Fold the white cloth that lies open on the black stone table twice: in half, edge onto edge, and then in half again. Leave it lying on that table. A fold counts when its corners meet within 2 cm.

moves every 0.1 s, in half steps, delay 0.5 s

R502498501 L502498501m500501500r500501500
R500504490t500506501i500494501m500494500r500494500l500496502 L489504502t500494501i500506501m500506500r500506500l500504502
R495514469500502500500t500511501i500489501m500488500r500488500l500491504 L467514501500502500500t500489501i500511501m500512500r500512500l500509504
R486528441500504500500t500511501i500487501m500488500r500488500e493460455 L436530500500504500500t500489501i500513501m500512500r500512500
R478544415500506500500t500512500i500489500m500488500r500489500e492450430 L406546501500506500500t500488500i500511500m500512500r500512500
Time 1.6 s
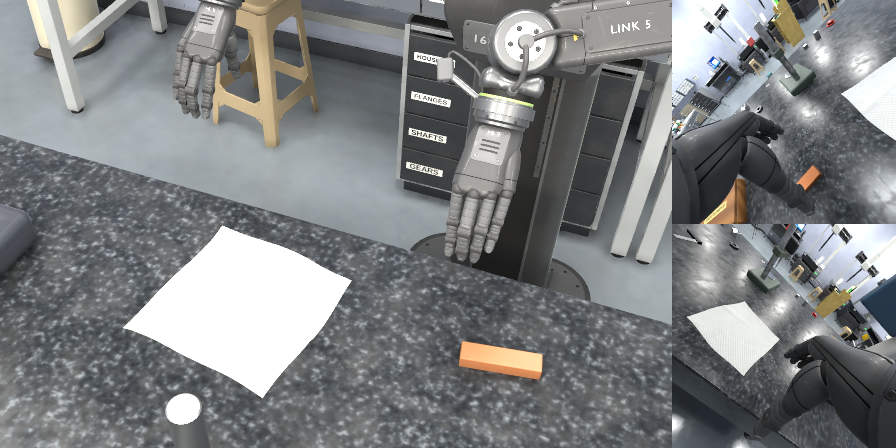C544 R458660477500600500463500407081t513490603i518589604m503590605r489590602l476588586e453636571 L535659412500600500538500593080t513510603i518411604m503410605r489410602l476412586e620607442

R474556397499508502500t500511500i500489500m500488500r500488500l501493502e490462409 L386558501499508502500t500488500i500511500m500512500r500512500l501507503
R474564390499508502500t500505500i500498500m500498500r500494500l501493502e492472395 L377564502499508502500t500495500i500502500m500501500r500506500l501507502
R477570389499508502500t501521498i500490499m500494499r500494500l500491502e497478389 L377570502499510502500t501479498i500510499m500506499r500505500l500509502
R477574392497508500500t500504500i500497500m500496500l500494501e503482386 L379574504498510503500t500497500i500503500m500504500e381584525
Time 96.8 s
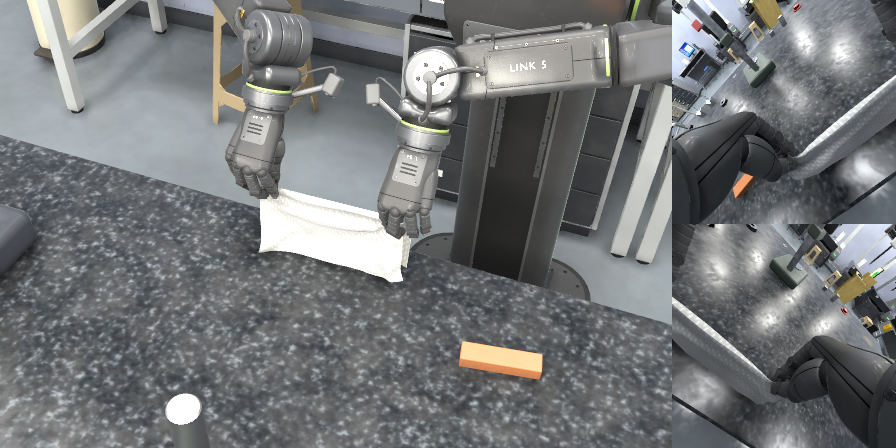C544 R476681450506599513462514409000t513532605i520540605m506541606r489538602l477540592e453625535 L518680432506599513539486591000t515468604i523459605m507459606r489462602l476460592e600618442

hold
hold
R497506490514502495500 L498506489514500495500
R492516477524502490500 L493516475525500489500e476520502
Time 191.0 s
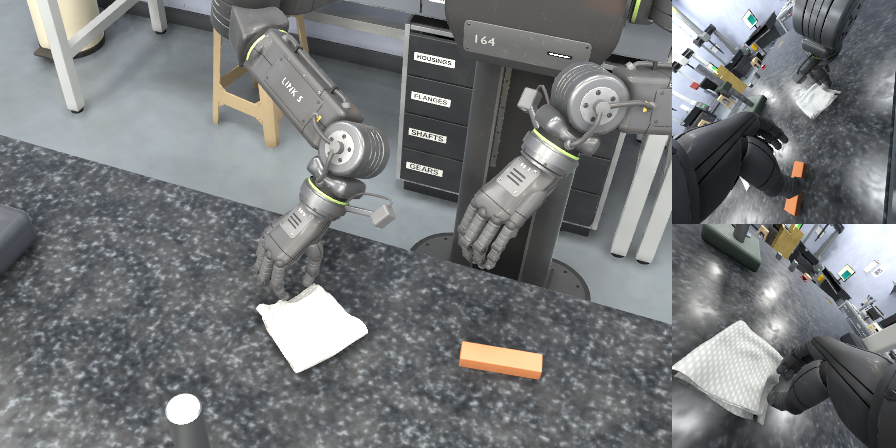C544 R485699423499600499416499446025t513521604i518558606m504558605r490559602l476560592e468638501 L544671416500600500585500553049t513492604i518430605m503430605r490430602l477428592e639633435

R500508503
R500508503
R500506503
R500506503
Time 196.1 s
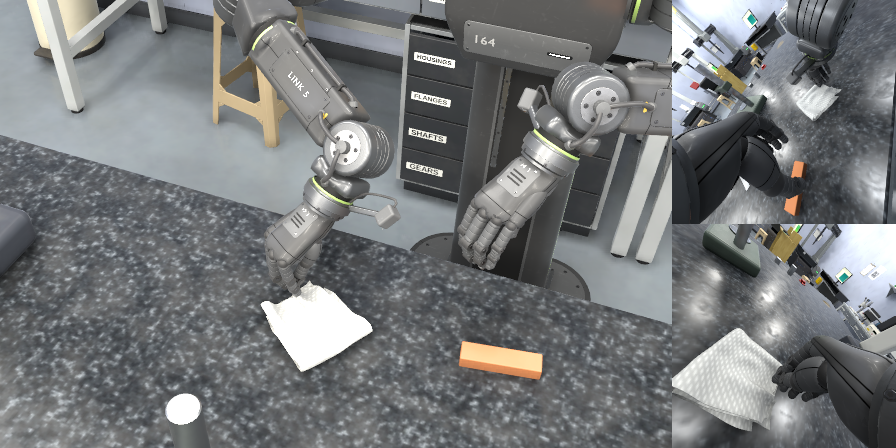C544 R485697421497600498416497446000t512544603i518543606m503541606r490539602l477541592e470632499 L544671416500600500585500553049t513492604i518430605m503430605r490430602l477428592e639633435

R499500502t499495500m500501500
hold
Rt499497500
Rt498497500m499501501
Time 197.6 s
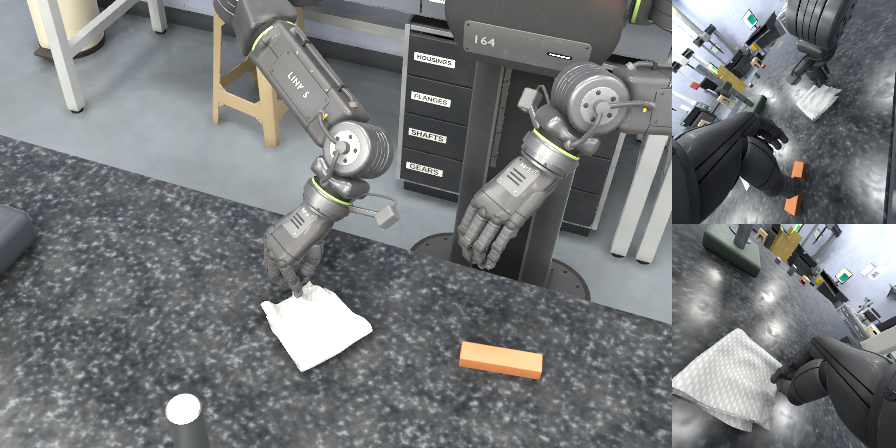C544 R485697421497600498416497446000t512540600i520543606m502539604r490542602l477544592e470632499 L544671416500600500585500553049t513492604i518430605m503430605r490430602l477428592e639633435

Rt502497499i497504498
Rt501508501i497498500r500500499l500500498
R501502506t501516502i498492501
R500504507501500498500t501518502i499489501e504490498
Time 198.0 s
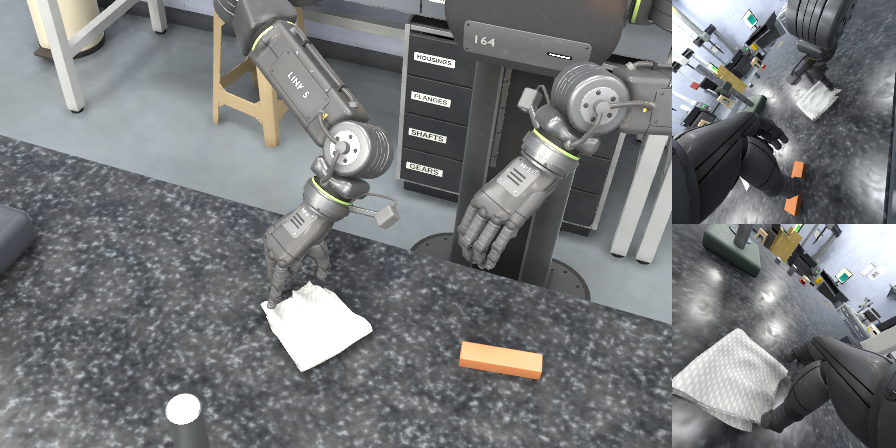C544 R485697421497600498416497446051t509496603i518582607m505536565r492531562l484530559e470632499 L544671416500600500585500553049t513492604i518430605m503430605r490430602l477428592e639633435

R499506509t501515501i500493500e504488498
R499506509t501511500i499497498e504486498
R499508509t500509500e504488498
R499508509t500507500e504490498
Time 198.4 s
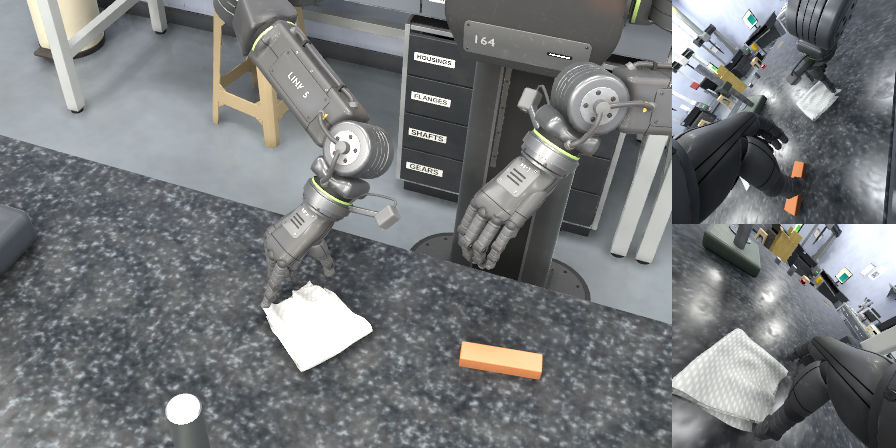C544 R485697421497600498416497446055t511493603i514584606m505537563r492533556l482533550e470632499 L544671416500600500585500553049t513492604i518430605m503430605r490430602l477428592e639633435

Rt500509500i500497498e504492498
Rt500502500i500490500
Rt500502500i500488500
hold
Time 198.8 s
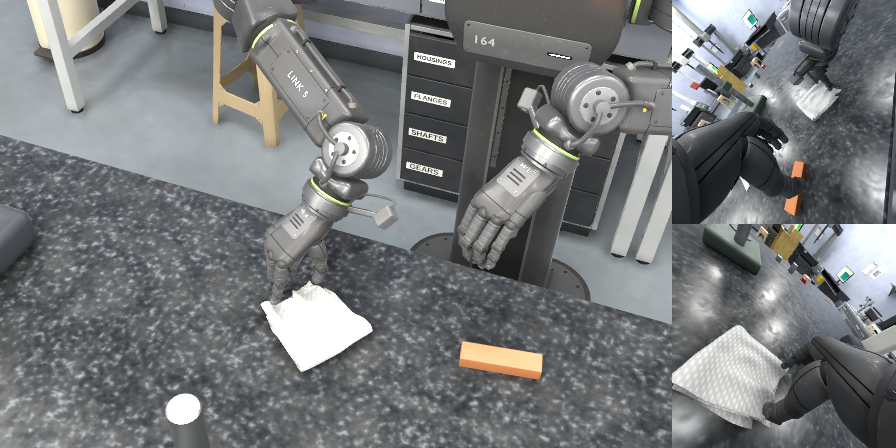C544 R485698422498600499416498446031t512511604i513572607m505537563r492533556l482533550e471630499 L544671416500600500585500553049t513492604i518430605m503430605r490430602l477428592e639633435

Rt501507499m500500499r500500499
Rt501500500r500501500
Rt500501500i500496500
Rt500509498i501487497m500500498r500500499l500500499
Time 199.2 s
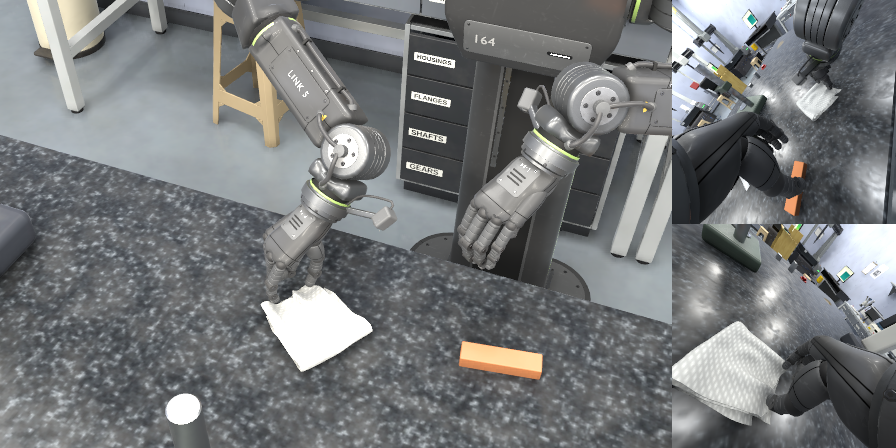C544 R485700423498600499416498446021t512518604i513566605m505537563r492533556l482533550e471628499 L544671416500600500585500553049t513492604i518430605m503430605r490430602l477428592e639633435

Rt500501500i500497500m500500501r500499500l500500501
Rt501510498i501491498m500500499r500500499l500500499
Rt499496501i499506501m500500501r500500501l500500501
Rm500500501
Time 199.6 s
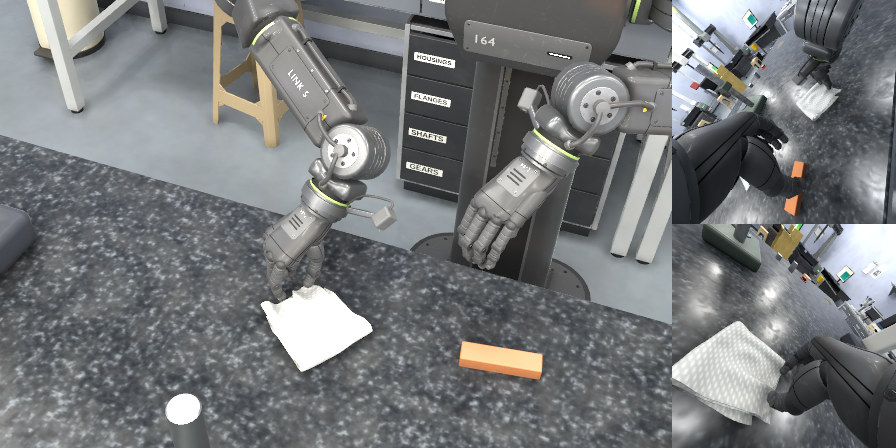C544 R485700423498600499416498446016t513521604i513560605m505537562r492534555l482533550e471628499 L544671416500600500585500553049t513492604i518430605m503430605r490430602l477428592e639633435

Rt499494501i499506501
hold
hold
hold
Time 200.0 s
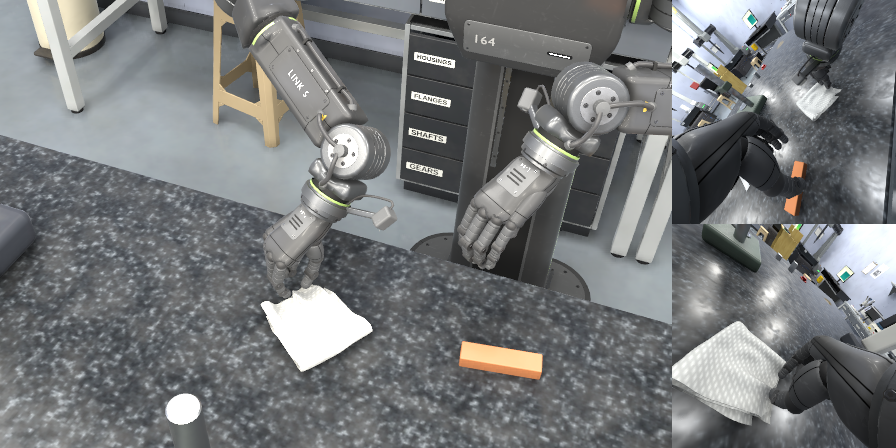C544 R485700423498600499416498446006t513526603i513552604m505537561r492534555l482533550e471628499 L544671416500600500585500553049t513492604i518430605m503430605r490430602l477428592e639633435

hold
R500500503
R502508501
R502516501
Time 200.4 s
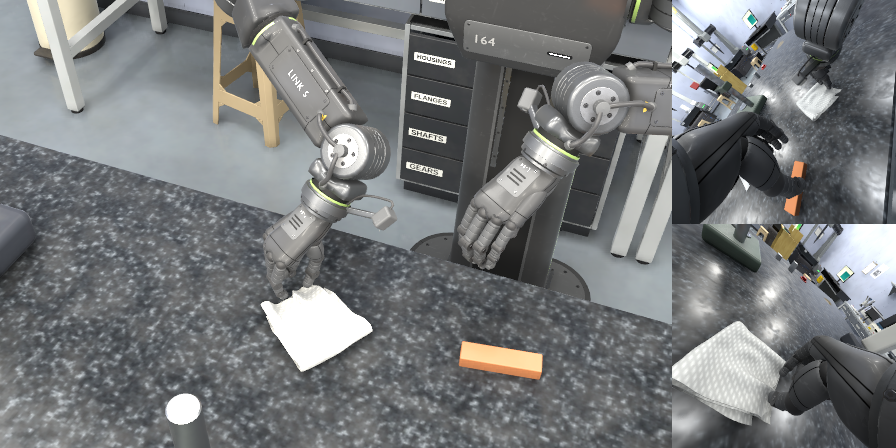C544 R485700423498600499416498446014t512521604i513558605m505537563r492534556l482533550e471628499 L544671416500600500585500553049t513492604i518430605m503430605r490430602l477428592e639633435

R503518500500498500500
R502518501
R502514501
R500510503500500500500
R500508503
R500506503
R500506500
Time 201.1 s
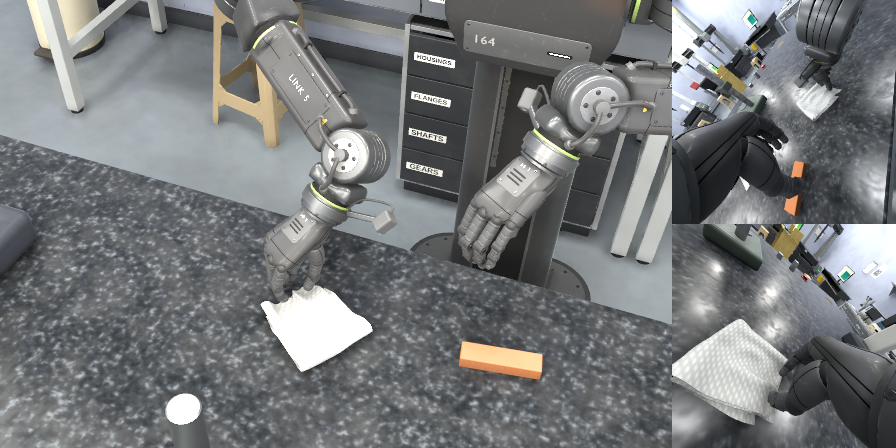C544 R485702423498600499416498445014t512521604i513558605m505537563r492534556l482533550e471630498 L544671416500600500585500553049t513492604i518430605m503430605r490430602l477428592e639633435

R500504500
R502504501
R500504503
hold
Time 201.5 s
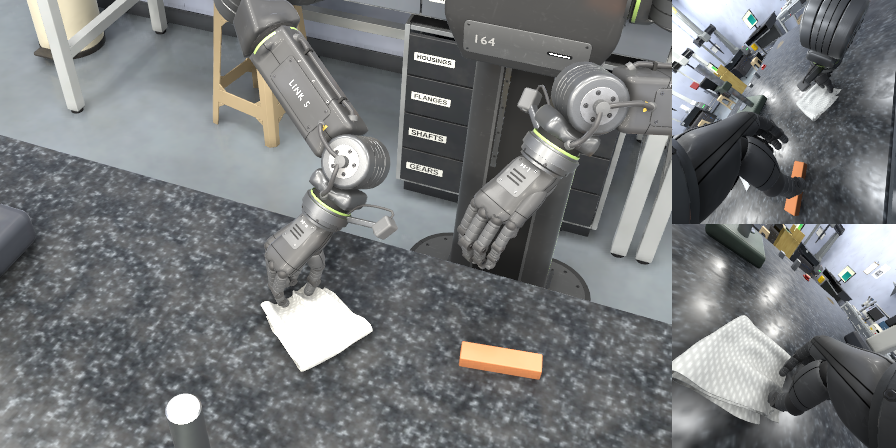C544 R485704423498600499416498445014t512521604i513558605m505537563r492534556l482533550e471631498 L544671416500600500585500553049t513492604i518430605m503430605r490430602l477428592e639633435

Rt501500501
hold
hold
Rt501499500
Ri500501501
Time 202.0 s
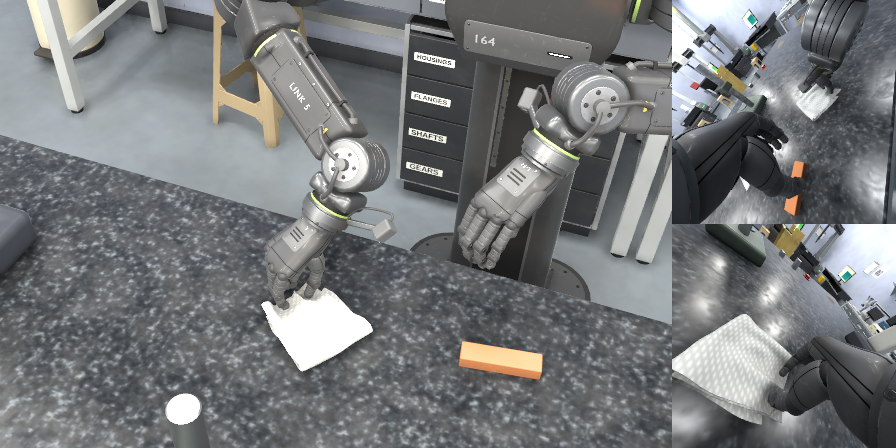C544 R485705423498600499416498445014t512521604i513557605m505537563r492534556l482533550e471631498 L544671416500600500585500553049t513492604i518430605m503430605r490430602l477428592e639633435

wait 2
Rt501502500i500497500
Rt500505500i500494500
Ri500493500
Rt500505500i501493500
Rt500504500i501492499
Rt500504500i501492499
Rt500505500i501493499
Rt500505500i501494500
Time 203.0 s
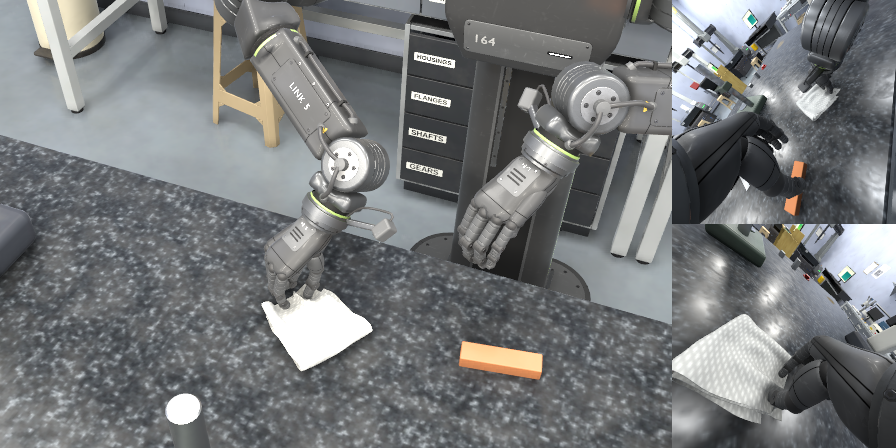C544 R485704423498600499416498445009t513524604i513554606m505537563r492534556l482533550e471631498 L544671416500600500585500553049t513492604i518430605m503430605r490430602l477428592e639633435

Rt500506500i501494499
R500504503t500507500i501495499
Rt500508499i501494498
R499506502t500503499
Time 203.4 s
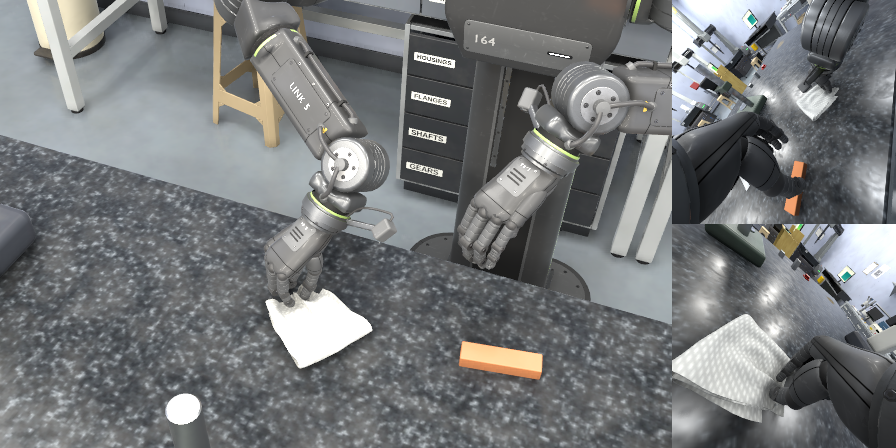C544 R485705423498600499416498445003t513527605i513547606m505537563r492534556l482533550e471631498 L544671416500600500585500553049t513492604i518430605m503430605r490430602l477428592e639633435

R499506502t500508498l500500499
Rt501512496i501491497m500500498r500500498l500500498
Rt501515495i501489496m500500497l501500498
Ri502489496r500500497l501500498
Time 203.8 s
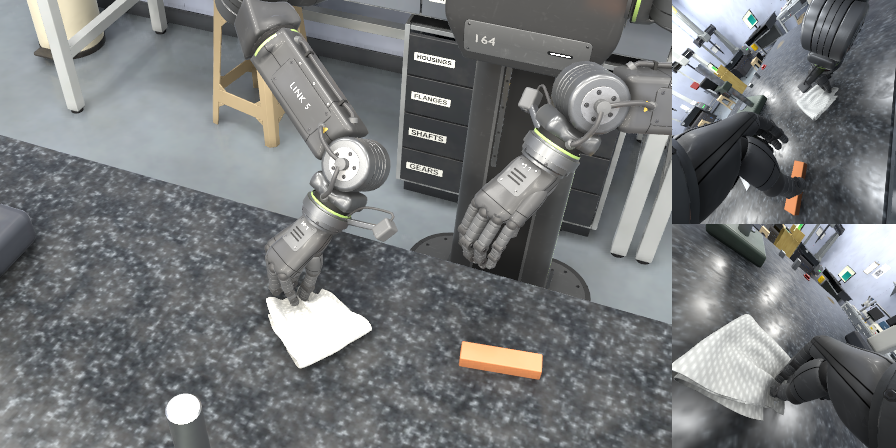C544 R485704423498600499416498445000t512530606i514544606m505537563r492534556l482533550e471631498 L545671416500600500585500553049t513492604i518430605m503430605r490430602l477428592e639633435

Rm500500497l501501498
Rm500500497r500500498
Rr500500498l500500498
Rm500500497r500500498l500500498
R500502503r500500498
R500496503m500500498r500500498l500500498
R500490500m500500498r500500498
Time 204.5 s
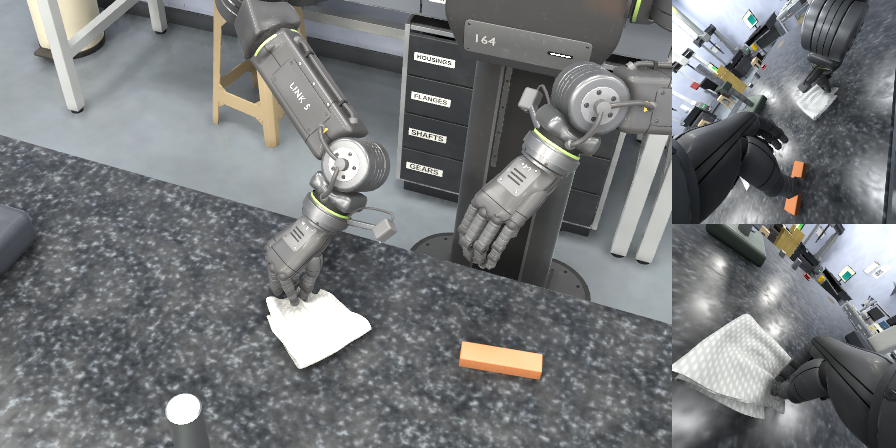C544 R485705423498600499416498445000t512531605i514544606m505537558r492534553l483533547e471631498 L545671416500600500585500553049t513492604i518430605m503430605r490430602l477428592e639633435

R500482500t501513496m500500498r500501498l500501498
R503476500
R505472496m500501499
R507472493m500501499r499501499l500501499e509484494
R507476490e514480491
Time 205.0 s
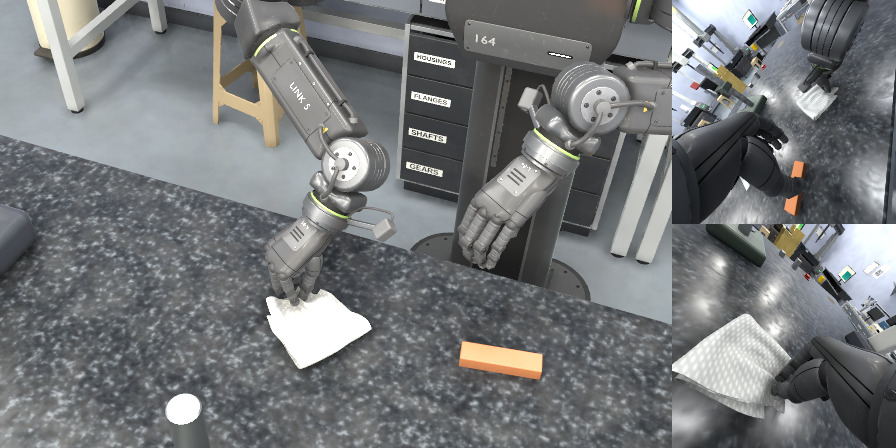C544 R485704423498600499416498445000t512531605i515544606m505537555r492534550l482533545e471631498 L544671416500600500585500553049t513492604i518430605m503430605r490430602l477428592e639633435

R506484495
R505490496r500501499
hold
hold
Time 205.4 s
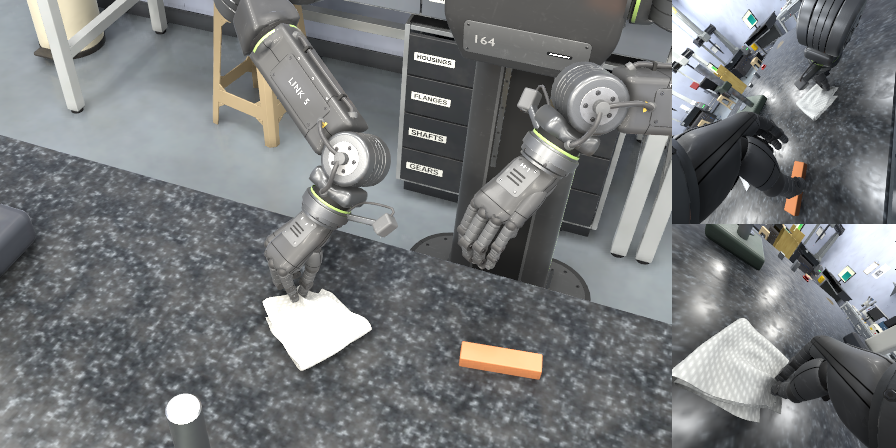C544 R485701422498600499416498445000t512532605i515544606m505537553r492534548l482534543e471629498 L544671416500600500585500553049t513492604i518430605m503430605r490430602l477428592e639633435

hold
hold
R504486498
R509474491
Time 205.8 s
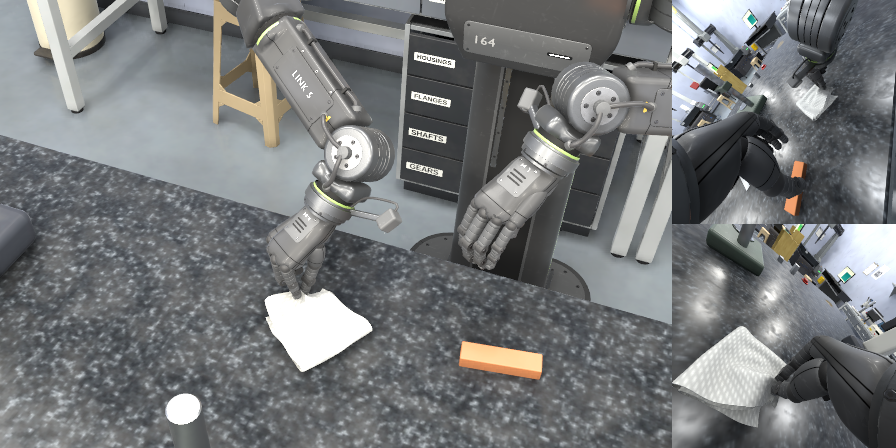C544 R486699421498600499416498445000t512532605i515544606m505538553r492536547l482535543e473627497 L544671416500600500585500553049t513492604i518430605m503430605r490430602l477428592e639633435

R515462483e521476485
R520458475e532466479
R526458467e540470472
R530462462
R533468457
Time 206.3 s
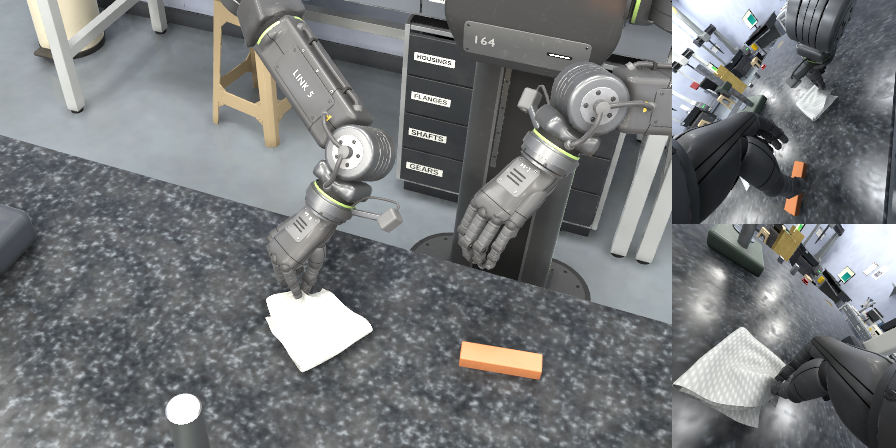C544 R487697420498600499416498445000t512532605i515544606m505538553r492536547l482535542e473627497 L544671416500600500585500553049t513492604i518430605m503430605r490430602l477428592e639633435

R533474457
R530484462
R524492470
hold
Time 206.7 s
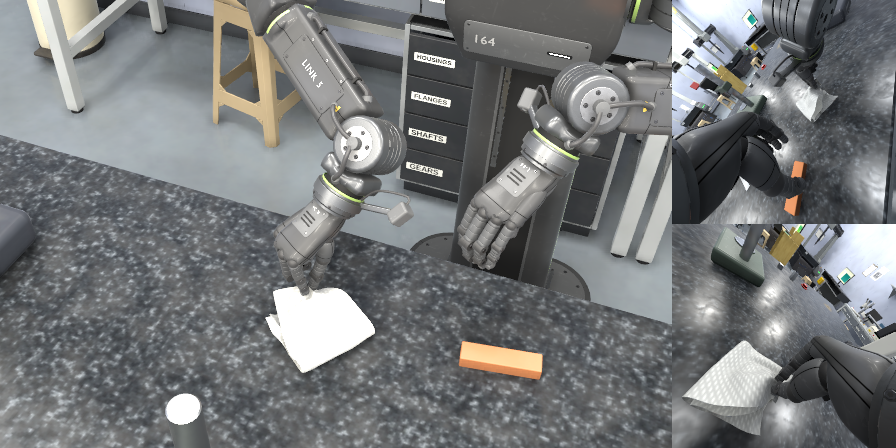C544 R490691416498600499416498445000t512532605i515544606m505538553r492536547l482535542e478622494 L544671416500600500585500553049t513492604i518430605m503430605r490430602l477428592e639633435

R509498491
R501498498
hold
hold
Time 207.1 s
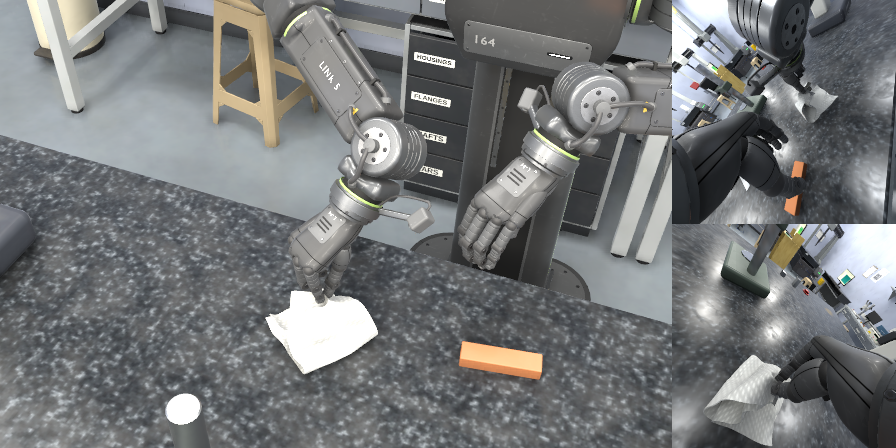C544 R495688409498600500416498445000t512532605i515544606m505538553r492536547l482535542e484622489 L544671416500600500585500553049t513492604i518430605m503430605r490430602l477428592e639633435

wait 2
R503496500 L514498501
R505494496 L531498498
R510490490e518496489 L554498494
R515488483e526496484 L570500492
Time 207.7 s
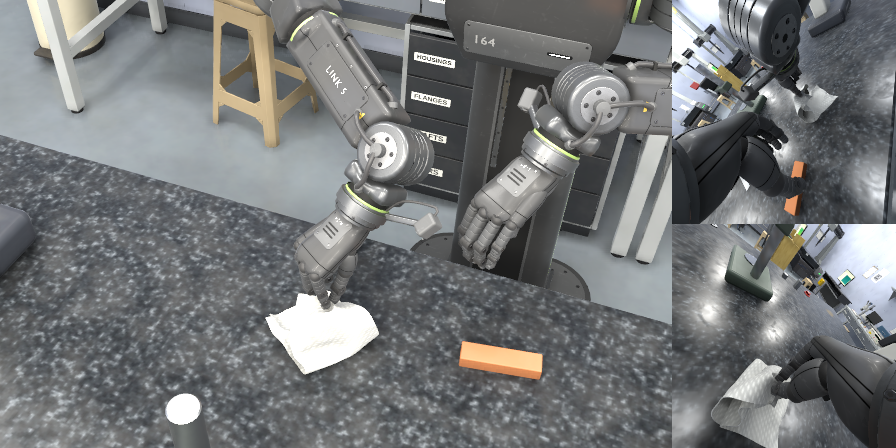C544 R496688408498600499416498445000t512532605i515544606m505538553r492536547l482535542e485623488 L544671416500600500585500553049t513492604i518430605m503430605r490430602l477428592e639633435

R521484471e539498477 L576500491
R529484460e551510468 L573500491
R535490449e561524460 L562498493
R537502445e568534458 L548498495
R536514444e571544460 L531498498
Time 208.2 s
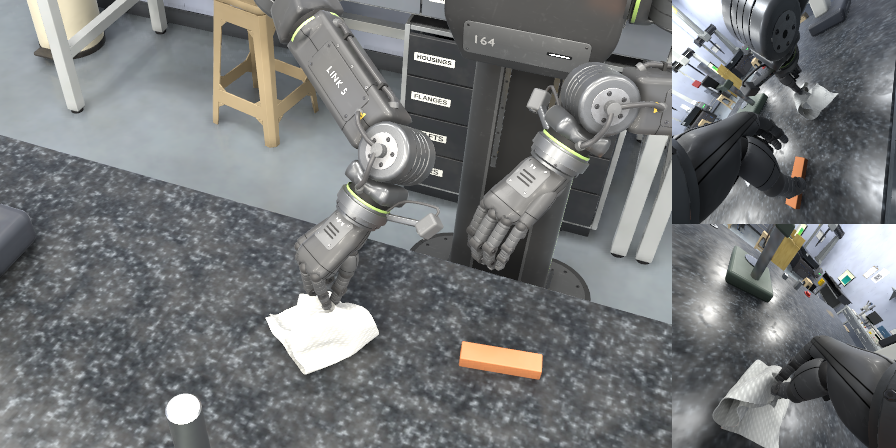C544 R497687406498600499416498445000t512532605i515544606m505538553r492536547l482535542e487622487 L550671416500600500585500553049t513492604i518430605m503430605r490430602l477428592e646634437

R535522449e573550461
R529526457e565554468
R523528468e554552477
R514520481e536542484
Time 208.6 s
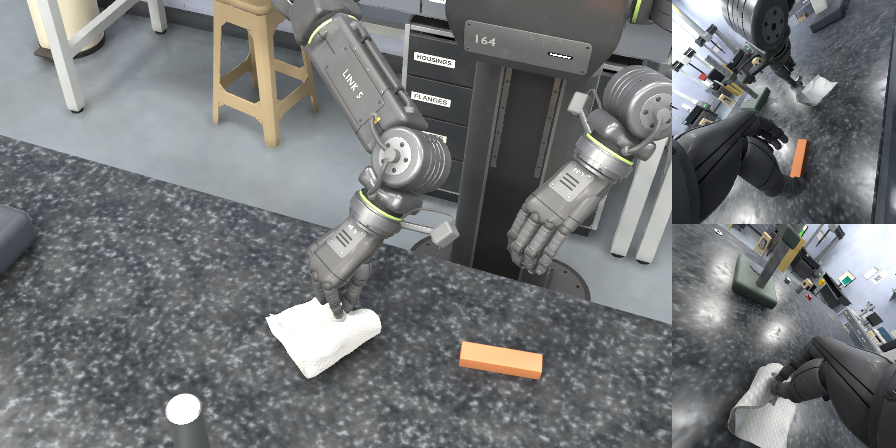C544 R501685400498600500416498445000t512532605i515544606m505538553r492536547l482535542e496624482 L561671414500600500585500553049t513492604i518430605m503430605r490430602l477428592e655635440

hold
hold
hold
hold
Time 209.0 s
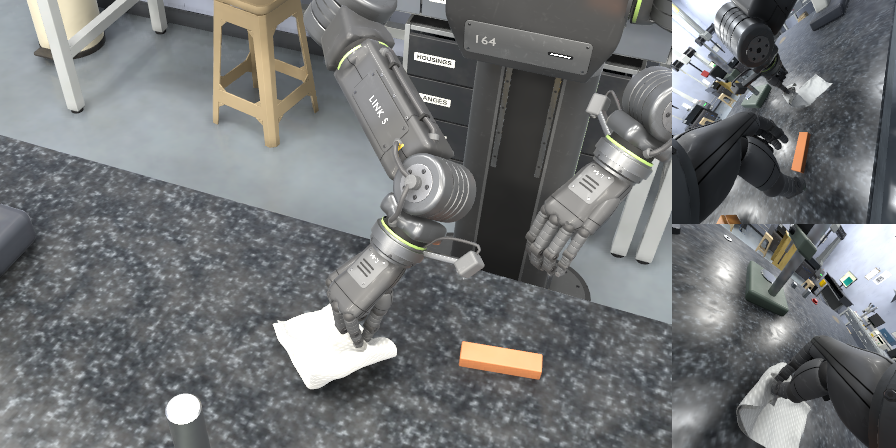C544 R507689391498600500416499445000t512532605i515544606m505538553r492536547l482535542e506632476 L564671413500600500585500553049t513492604i518430605m503430605r490430602l477428592e657635441

hold
hold
L496498502
R496498505 L495498504
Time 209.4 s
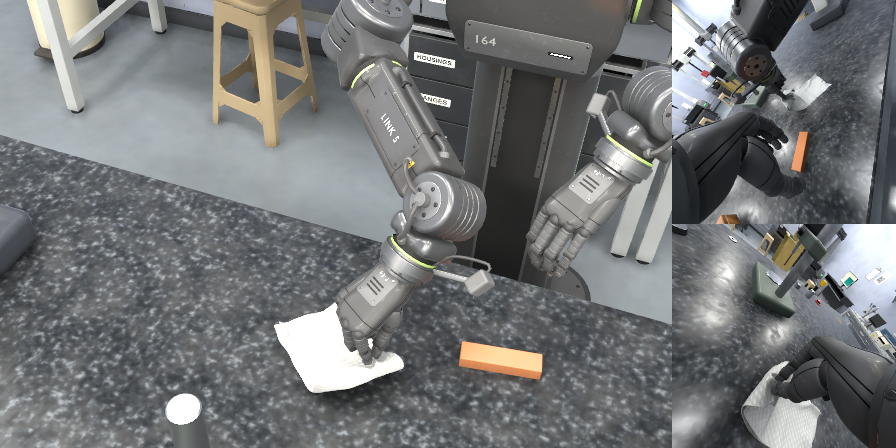C544 R508691389498600499416498445000t512532605i515544606m505538553r492536547l482535542e508635476 L564671414500600500585500553049t513492604i518430605m503430605r490430602l477428592e657635441

hold
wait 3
R498510506
R497520510500502500500
R494528515
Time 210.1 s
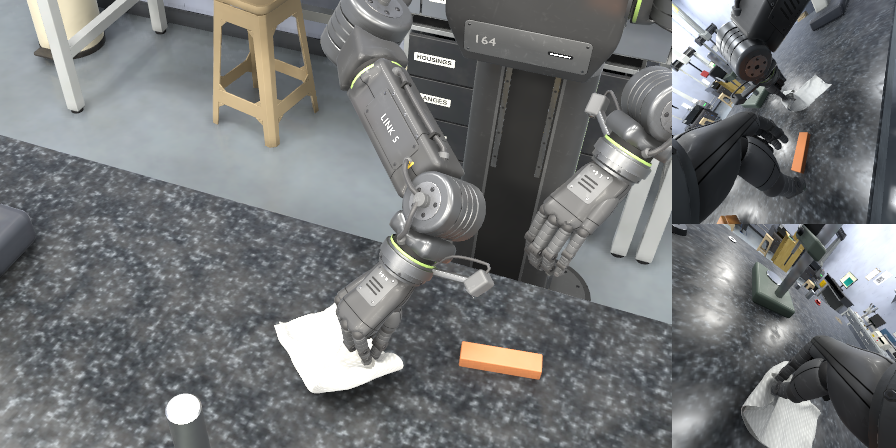C544 R508691389498600499416498445000t512532605i515544606m505538553r492536547l482535542e508634476 L563671414500600500585500553049t513492604i518430605m503430605r490430602l477428592e657635441

R490528520
R484524528
R479520539500502500500
R474514550
R471508558
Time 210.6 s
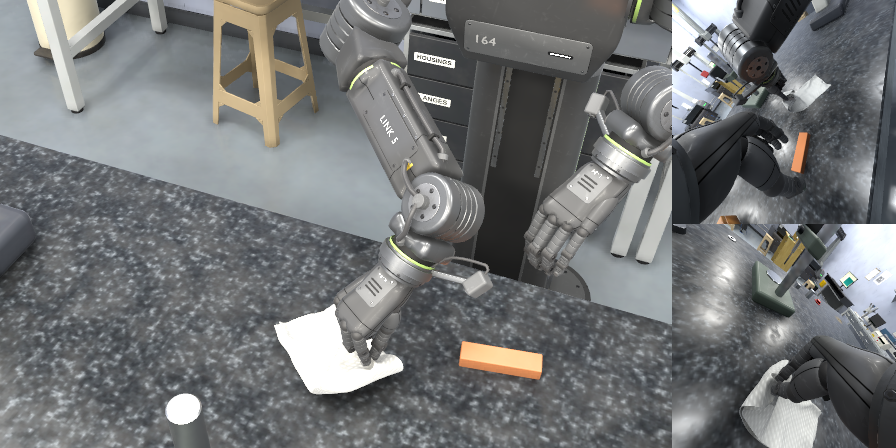C544 R508693390498600499416498446000t512532605i515544606m505538553r492536547l482535542e507635476 L563671414500600500585500553049t513492604i518430605m503430605r490430602l477428592e657635441

R467504563500502497500
R467502563
R467502560501504498500
R470502555e457482528
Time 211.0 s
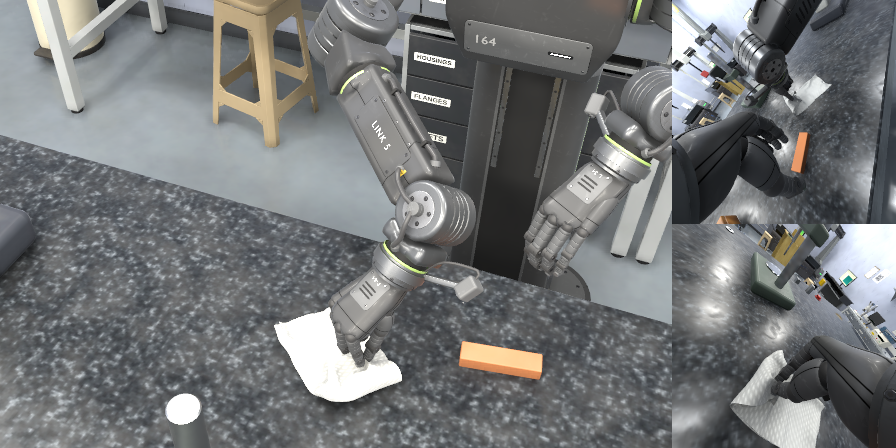C544 R505697394498600499416498446000t512532605i515544606m505538553r492536547l482535542e500635478 L563671414500600500585500553049t513492604i518430605m503430605r490430602l477428592e657635441

R475502548e469480522 L499500502
R480502538500502500500e473488520
R488502526e483494513
R494500515
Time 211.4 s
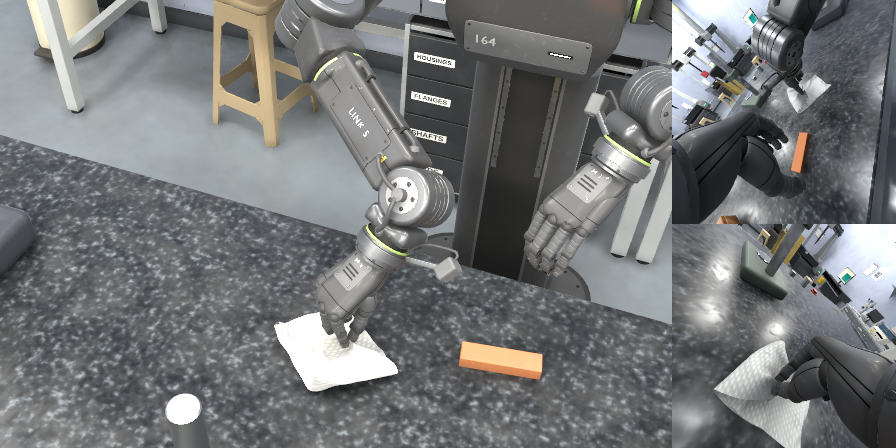C544 R500698403499600499415498447000t512532605i515544606m505538553r492536547l482535542e489631484 L563671414500600500585500553049t513492604i518430605m503430605r490430602l477428592e657635441

hold
hold
hold
R500492500
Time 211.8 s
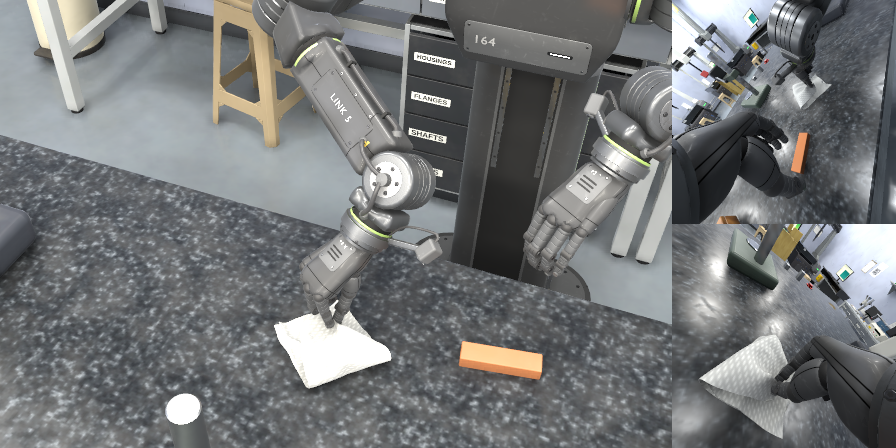C544 R496698410499600499414498448000t512532605i515544606m505538553r492536547l482535542e484629487 L563671414500600500585500553049t513492604i518430605m503430605r490430602l477428592e656635441

R500484500e508490496
R499480502e507480500
R497478508e506474502
R495484514e501478506
R494490518
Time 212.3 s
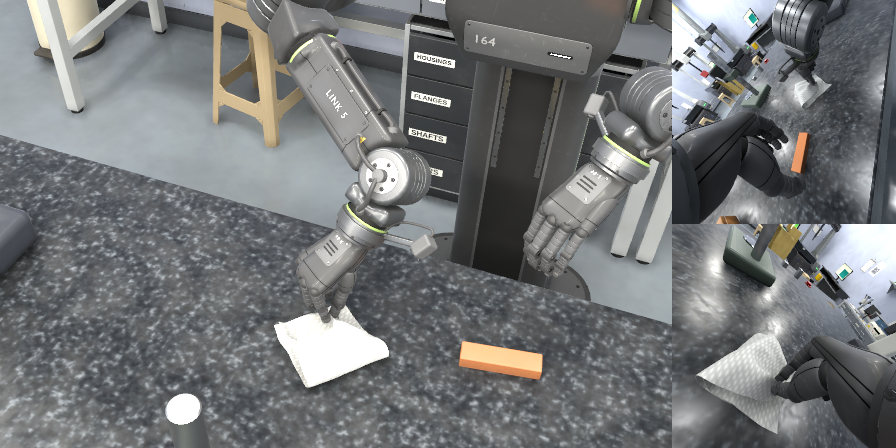C544 R496698411499600499414498449000t512532605i515544606m505538553r492536547l482535542e484628488 L563671413500600500585500553049t513492604i518430605m503430605r490430602l477428592e656635441

hold
hold
hold
hold
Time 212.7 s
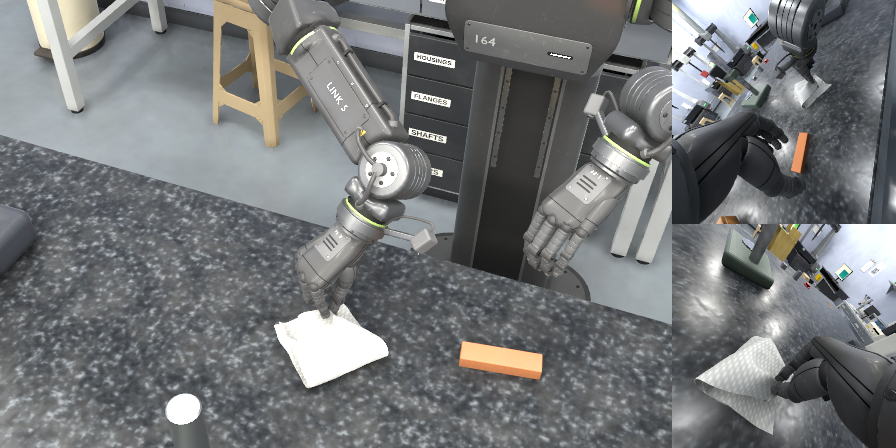C544 R496696411499600499414498448000t512532605i515544606m505538553r492536547l482535542e484626488 L563671413500600500585500553049t513492604i518430605m503430605r490430602l477428592e656635441

hold
hold
hold
hold
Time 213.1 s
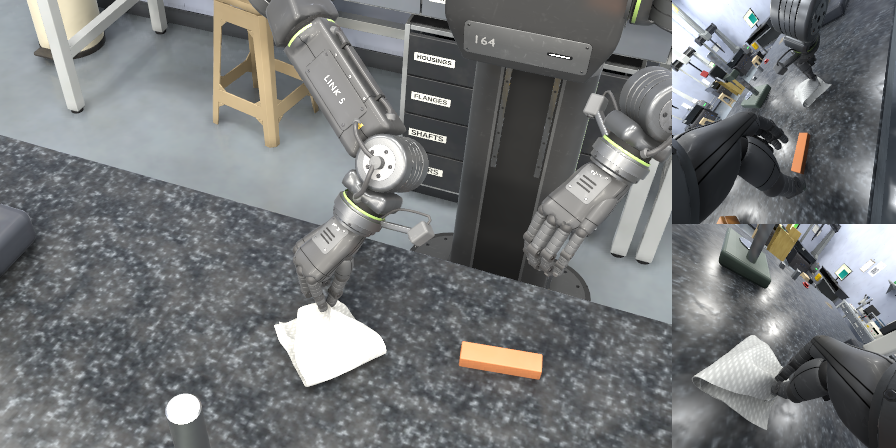C544 R495695413499600499414498449000t512532605i515544606m505538553r492536547l482535542e484623489 L563671413500600500585500553049t513492604i518430605m503430605r490430602l477428592e656635441

hold
R500496503505498494500
R500494503509496487500
R499494504515494476500
R498494506518492471500
R499496509522490466500
R500498510523490465500
R500500510523490465500
R500502510523490465500e500516497
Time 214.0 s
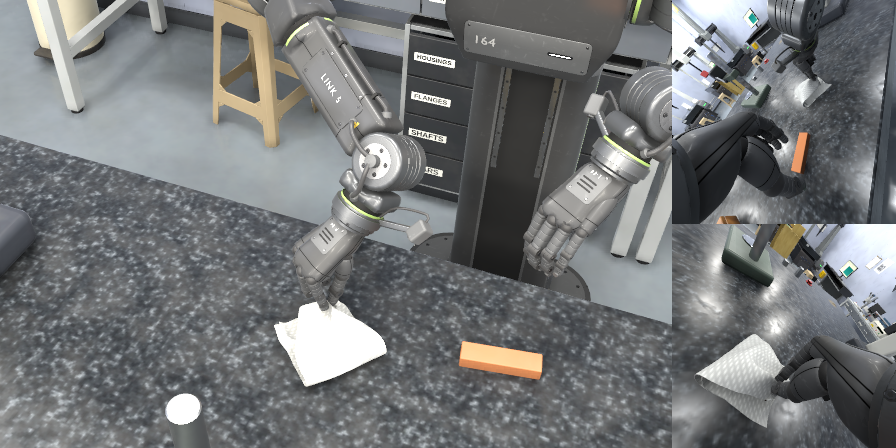C544 R495695413504600503415505447000t512532605i515544606m505538553r492536547l482535542e483624490 L563671414500600500585500553049t513492604i518430605m503430605r490430602l477428592e656635441

R500502510521490468500e507510490
R500502507516492475500
R501500506510496483500 L500498503
R500500503506498492500
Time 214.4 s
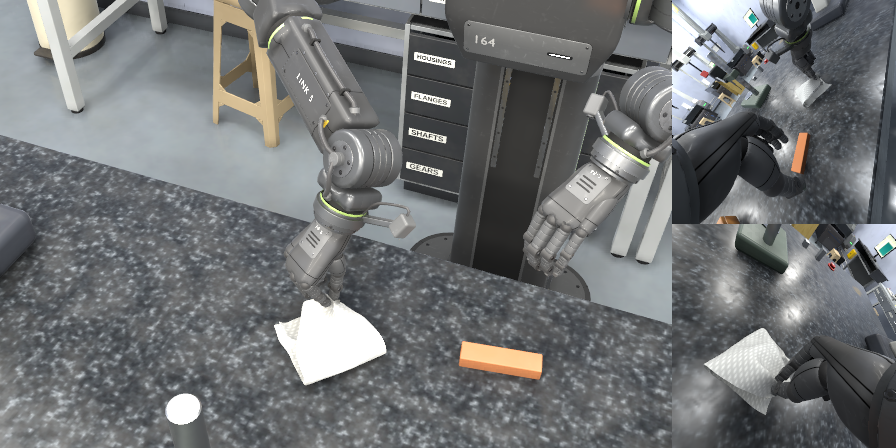C544 R496694414522596516421527445000t512532605i515544606m505538553r492536547l482535542e480627491 L563671414500600500585500553049t513492604i518430605m503430605r490430602l477428592e656635441

hold
hold
hold
hold
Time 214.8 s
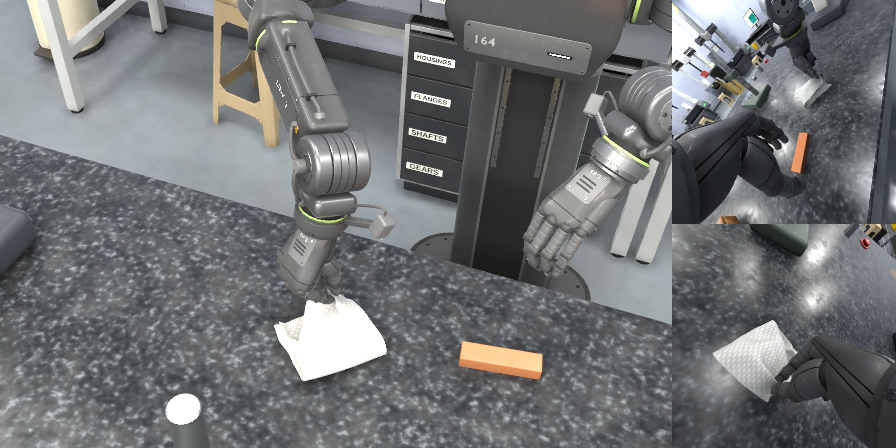C544 R496695416535590527429544445000t512532605i515544606m505538553r492536547l482535542e480628490 L563671414500600500585500553049t513492604i518430605m503430605r490430602l477428592e656635441

R498506506
R496512509499500502500
R495518511496500505500
R494518508490500510500
R495514506483502520500
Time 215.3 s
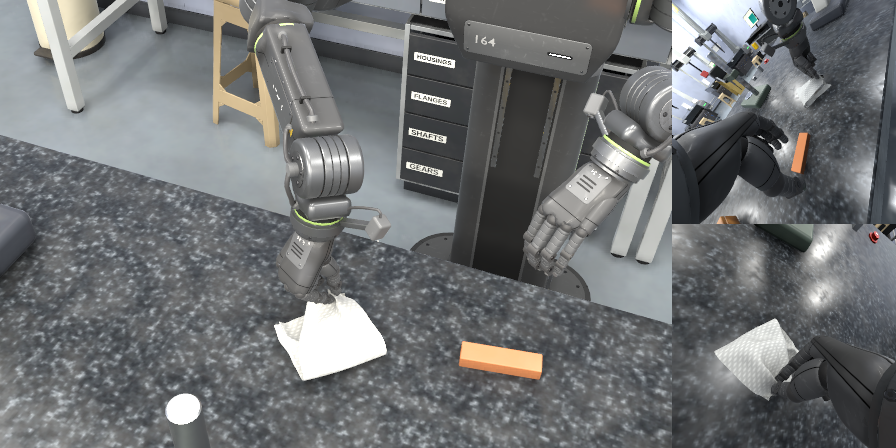C544 R496695416536589528430546446000t512532605i515544606m505538553r492536547l482535542e481629490 L563671414500600500585500553049t513492604i518430605m503430605r490430602l477428592e656635441

R496508505479504529500
R499506502475506534500
R498504499473506537500
R498506499473506537500e517474493
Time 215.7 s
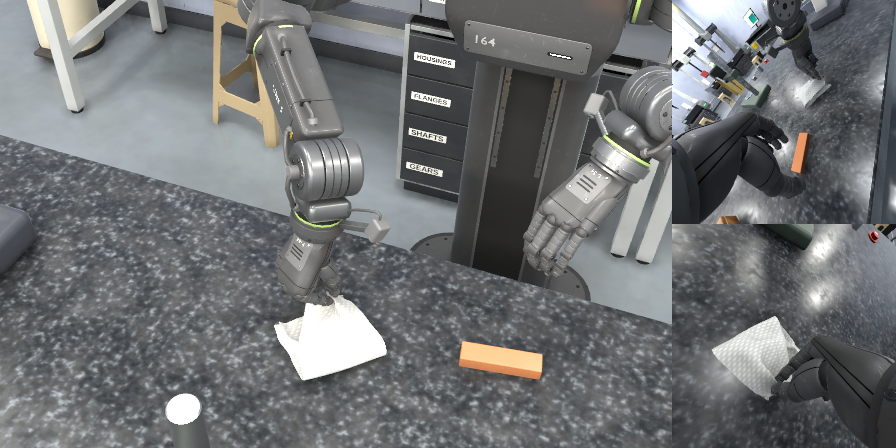C544 R495697416534590527429543445000t512532605i515544606m505538553r492536547l482535542e480629491 L563671414500600500585500553049t513492604i518430605m503430605r490430602l477428592e656635441

R500508497473506537500
R498510499477506532500
R500510497481504526500
R500508500488504516500
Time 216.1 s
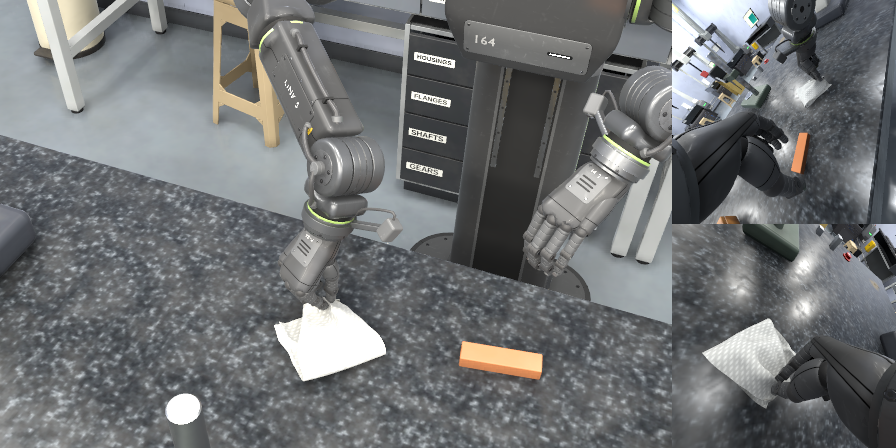C544 R494699416519597514421523443000t512532605i515544606m505538553r492536547l482535542e479626492 L563671414500600500585500553049t513492604i518430605m503430605r490430602l477428592e656635441

R500504500494502508500
R500502503
hold
hold
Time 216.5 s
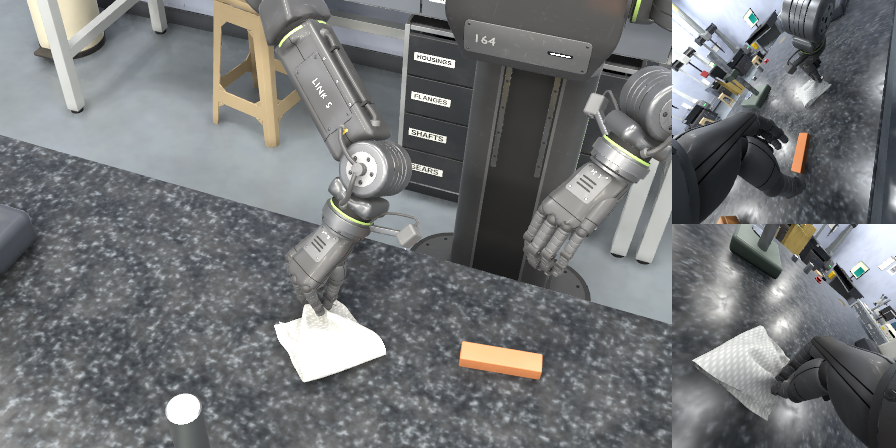C544 R494701415501600501417501444000t512532605i515544606m505538553r492536547l482535542e482623490 L563671414500600500585500553049t513492604i518430605m503430605r490430602l477428592e656635441

hold
R500500503
R500502503
R501504506
